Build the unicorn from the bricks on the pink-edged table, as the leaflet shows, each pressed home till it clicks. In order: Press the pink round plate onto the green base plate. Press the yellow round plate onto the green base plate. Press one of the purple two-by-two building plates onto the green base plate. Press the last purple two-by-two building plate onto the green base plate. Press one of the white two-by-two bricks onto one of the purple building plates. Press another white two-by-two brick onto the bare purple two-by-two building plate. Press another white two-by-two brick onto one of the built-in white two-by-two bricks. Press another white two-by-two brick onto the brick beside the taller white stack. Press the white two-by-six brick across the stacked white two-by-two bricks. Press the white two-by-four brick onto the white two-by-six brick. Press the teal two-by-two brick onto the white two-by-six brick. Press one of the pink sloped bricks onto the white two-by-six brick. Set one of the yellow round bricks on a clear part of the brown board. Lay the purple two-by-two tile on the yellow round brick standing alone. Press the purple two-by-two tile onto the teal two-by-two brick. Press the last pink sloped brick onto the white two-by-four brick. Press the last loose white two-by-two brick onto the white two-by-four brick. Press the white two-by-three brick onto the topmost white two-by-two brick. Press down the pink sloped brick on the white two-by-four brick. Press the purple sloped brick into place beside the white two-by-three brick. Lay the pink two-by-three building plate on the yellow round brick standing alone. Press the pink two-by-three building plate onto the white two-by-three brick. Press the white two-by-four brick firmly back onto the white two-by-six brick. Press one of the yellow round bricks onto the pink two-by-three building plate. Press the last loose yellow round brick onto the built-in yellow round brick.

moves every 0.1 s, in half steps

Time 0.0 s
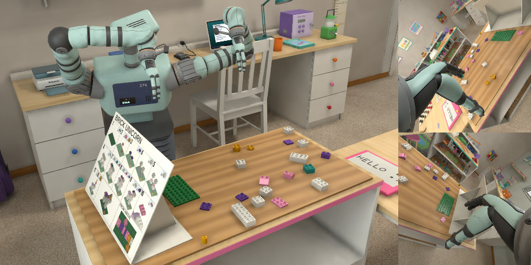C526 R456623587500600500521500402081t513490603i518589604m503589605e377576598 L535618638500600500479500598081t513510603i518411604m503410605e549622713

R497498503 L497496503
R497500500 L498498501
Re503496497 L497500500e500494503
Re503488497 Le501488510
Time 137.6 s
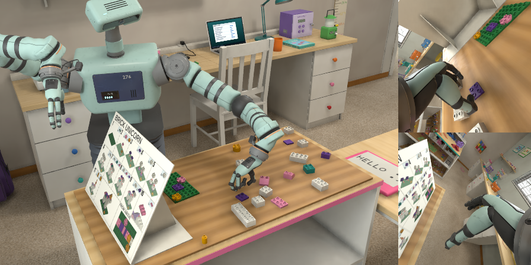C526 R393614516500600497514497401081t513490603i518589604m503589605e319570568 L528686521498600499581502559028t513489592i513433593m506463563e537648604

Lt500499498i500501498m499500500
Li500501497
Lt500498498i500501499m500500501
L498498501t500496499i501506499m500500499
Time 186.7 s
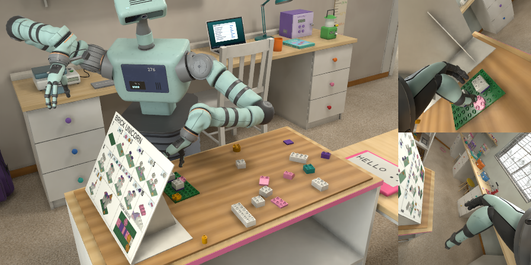C526 R383614552500600497479497402081t513490603i518589604m503589605e331570626 L474678547495600503584502554039t512486604i521435605m505435605e556650596

L600486473497496500500e546470542
L605492472497494500500e537478544
L603496471499494498500e531480540
L602496472499494498500e524480535
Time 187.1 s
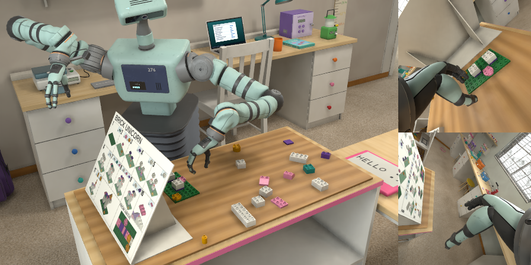C526 R383614552499600497479497402081t513490603i518589604m503589605e331570626 L496677540495600502582503557041t512487604i521434605m505434605e565643606

L602498472497494497500e519486529
L602500472497492497500e513492525
L603502471497492497500
L602502472497494497500
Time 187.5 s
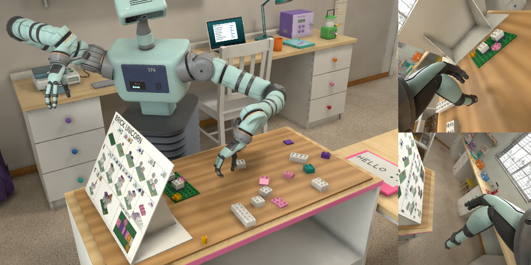C526 R383614552499600497479497402081t513490603i518589604m503589605e331570626 L519677533496600500579503561041t512487604i521434605m505434605e569641613

L602504472497494497500
L600506473
L590510477500496497500
L573512481500496497500
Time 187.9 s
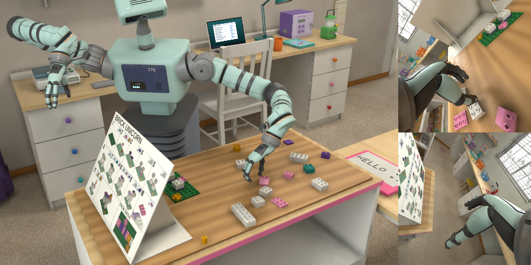C526 R383614552499600497479497402081t513490603i518589604m503589605e331570626 L539678528496600499578504563041t512487604i521434605m505434605e569640613

L547512487
L525510495497498497500
L510504499
L501500502
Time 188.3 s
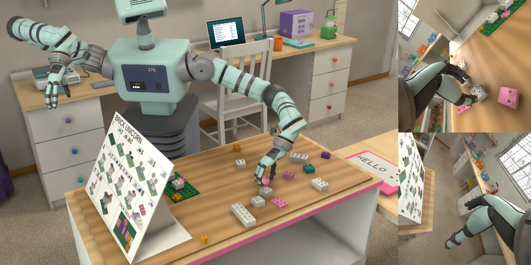C526 R383614552499600497479497402081t513490603i518589604m503589605e331570626 L548681525497600498577504564041t512487604i521434605m505434605e568642611

hold
hold
L500508503502500499500
L501520504
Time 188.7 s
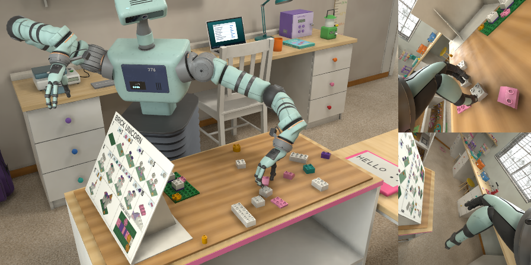C526 R383614552499600497479497402081t513490603i518589604m503589605e331570626 L548682525498600498577503564041t512487604i521434605m505434605e568642611

L500532503500498500500
L500536503
L501528502
L500516503
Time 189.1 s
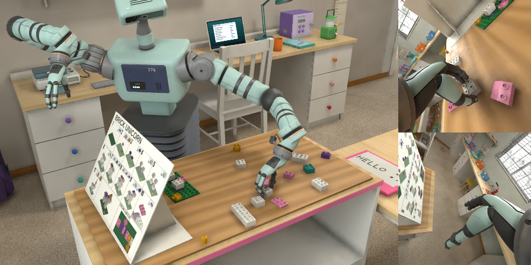C526 R383614552499600497479497402081t513490603i518589604m503589605e331570626 L549690525498600499576503565041t512487604i521434605m505434605e566646611

L498506504
hold
L498496501
Lt500496500i499502500m500502500
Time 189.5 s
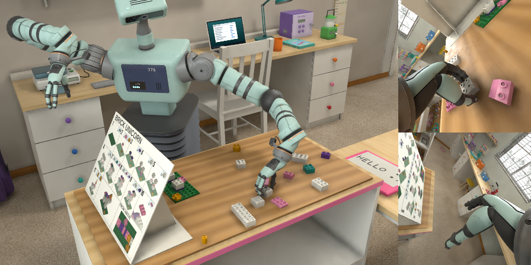C526 R383614552499600497479497402081t513490603i518589604m503589605e331570626 L549691525498600498576503565041t512487604i521434605m505434605e566647611

Lt500494500i499508500m500508500
Li500510500m500510500
Lt500495500i500504500m500504500
Lt500501500i500501500m500502500
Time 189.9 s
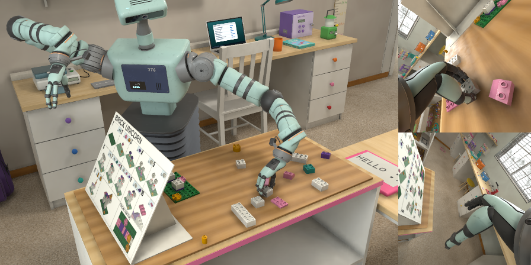C526 R383614552499600497479497402081t513490603i518589604m503589605e331570626 L549691525498600498576503565030t512483605i520441605m505441605e566647611

Lt501496499
Lt501493499i500502500m500503499
Lm500502499
Lt500493499i500503499m500503499
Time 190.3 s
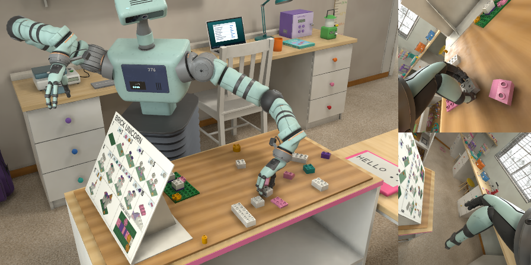C526 R383614552499600497479497402081t513490603i518589604m503589605e331570626 L549691525498600498576503565028t513482604i520441605m505441605e566647611

L500490503i499504499m500504499
L500484503
L498476501
L497466503
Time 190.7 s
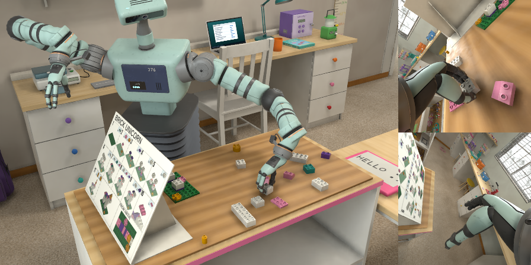C526 R383614552499600497479497402081t513490603i518589604m503589605e331570626 L549688525498600498576503565028t513482604i520441605m505441605e567645611

L498458504
L500458503
L498468501
L498480501
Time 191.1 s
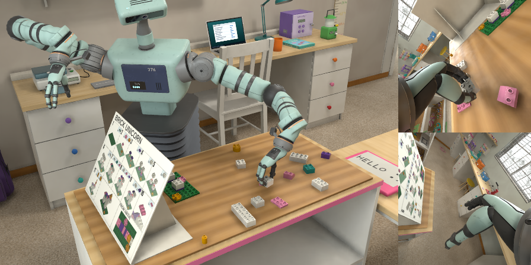C526 R383614552499600497479497402081t513490603i518589604m503589605e331570626 L549681525498600498576503565028t513482604i520441605m505441605e568641611

hold
hold
hold
L484492506
L465488508
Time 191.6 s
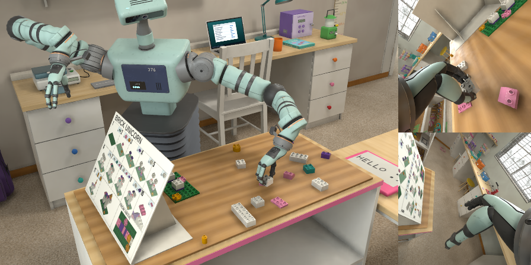C526 R383614552499600497479497402081t513490603i518589604m503589605e331570626 L548680525498600498576503565028t513482604i520441605m505441605e569640612

L441484510500502500500
L421480514500506500500e498502494
L411480515500506500500e495504491
L406480516501506502500e493500482
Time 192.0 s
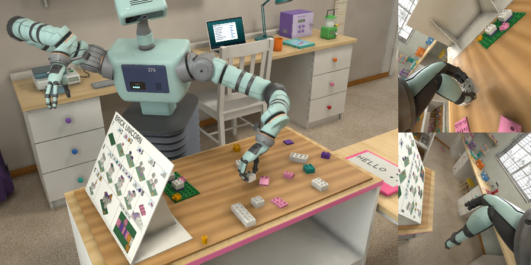C526 R383614552499600497479497402081t513490603i518589604m503589605e331570626 L532677527499600498578502563028t513482604i520441605m505441605e569640611

L405480517501506502500e492498478
L405482517500506500500e488502473
L404484516498508501500
L404488516498508501500
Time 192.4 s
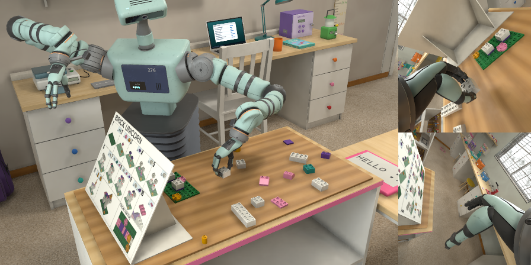C526 R383614552499600497479497402081t513490603i518589604m503589605e331570626 L511674530499600499581502559028t513482604i520441605m505441605e566640606

L405492517500506500500
L404494516501506502500
L404498516500508503500e461526457
L406502516498506501500e457532458
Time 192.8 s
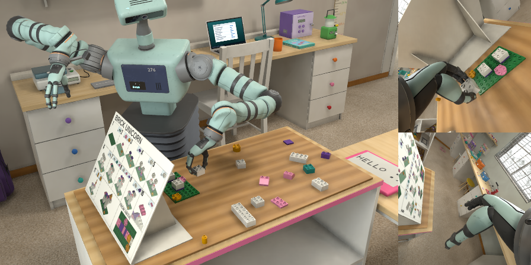C526 R383614552499600497479497402081t513490603i518589604m503589605e331570626 L490673534499600499584502555028t513482604i520441605m505441605e560643597

L418506514498504501500e458530462
L432510513498504501500
L457514508t499493499i500503500
L480514507
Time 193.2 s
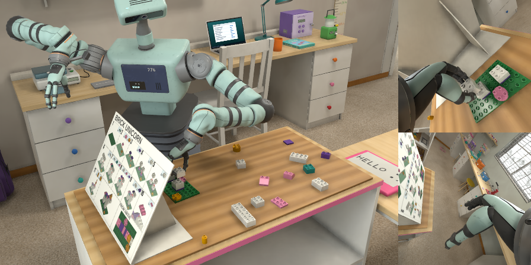C526 R383614552499600497479497402081t513490603i518589604m503589605e331570626 L475676535499600498585502553028t513482604i520441605m505441605e553648591

L494506505
L500500503
hold
hold
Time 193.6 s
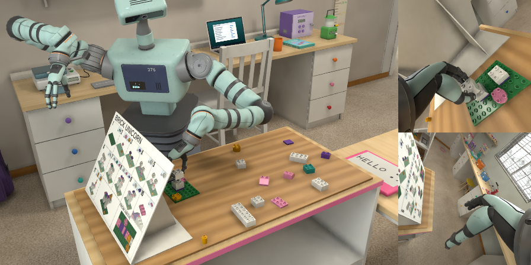C526 R383614552499600497479497402081t513490603i518589604m503589605e331570626 L475678536498600498585502553028t512482605i520441605m505441605e552649591

L498506501503500503500
L498514501505500503500
L500514500504498502500
L500512500
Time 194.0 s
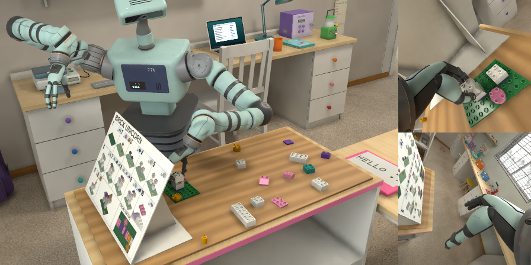C526 R383614552499600497479497402081t513490603i518589604m503589605e331570626 L474681536497600501585502553028t512482605i520441605m505441605e552650592

L500510503
L500506503
L500502503
hold
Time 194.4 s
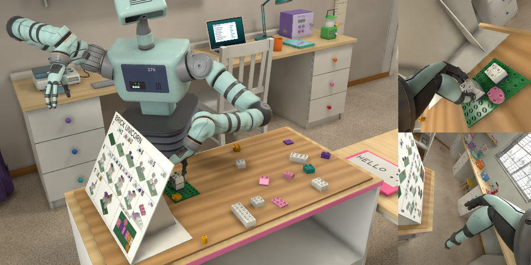C526 R383614552499600497479497402081t513490603i518589604m503589605e331570626 L474682536497600501584502553028t512482605i520441605m505441605e552651592

hold
Lt502487497i500506498m500507498
L500502503t503478493i499511497m500511496
L500506503t503473491i499513496m499513495
L500508503t503473491m499513495
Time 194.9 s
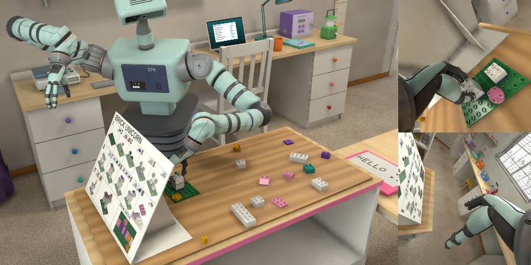C526 R383614552499600497479497402081t513490603i518589604m503589605e331570626 L474683536497600501584503553026t512480604i520442605m505442605e552652592

L500512503
L500516500
hold
hold
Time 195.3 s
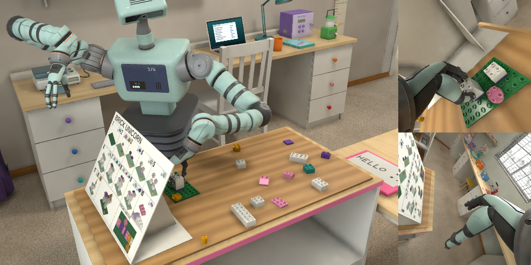C526 R383614552499600497479497402081t513490603i518589604m503589605e331570626 L474684536497600501584503553026t512481604i520442605m505442604e551652593

hold
L500504503t503480494i499509498m500510497
L500498503t501493498i500503499m500503499
L498494501t500501500i500499500m500499500
L500490503t500501500i500499500
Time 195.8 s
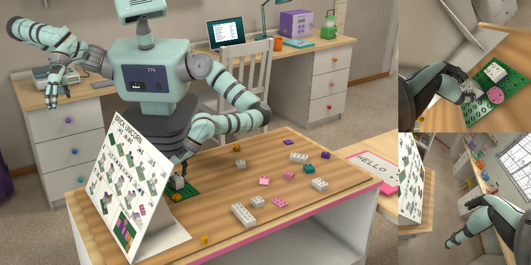C526 R383615552499600497479497402081t513490603i518589604m503589605e331570626 L474683536497600501584502553028t512482604i521442605m505441605e551652592

L500482503t500501500i500498500m500498500
L503472503t500501500i500498500m500498500
L511462509500502500500t500505500i500494500m500494500
L525456518500504500500t500503500i500496500m500496500
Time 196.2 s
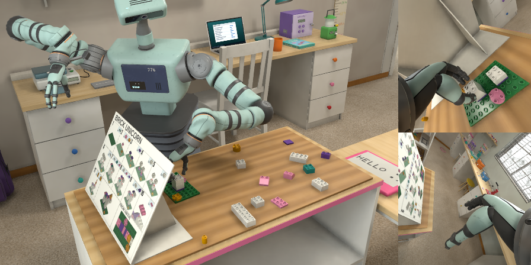C526 R383614552499600497479497402081t513490603i518589604m503589605e331570626 L475678536497600501585502553034t512484604i521438605m505438605e553648592

L550464531500510500500t501504500i500496500m500496500e540474532
L573476543500514500500t501502500e552474556
L585488551500518500500t501501500
L586496553500520500500
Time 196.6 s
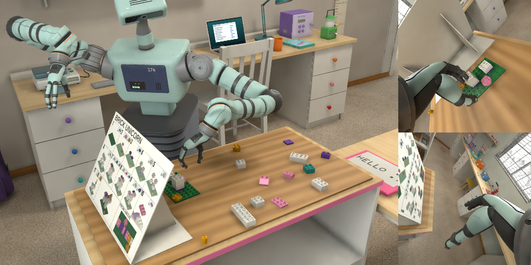C526 R383614552499600497479497402081t513490603i518589604m503589605e331570626 L490673545497600500590503544041t513488604i521435605m505434605e564641603

L585500551500522500500
L585504551500522497500e533486574
L583508553500522497500e525500576
L585512551502522499500
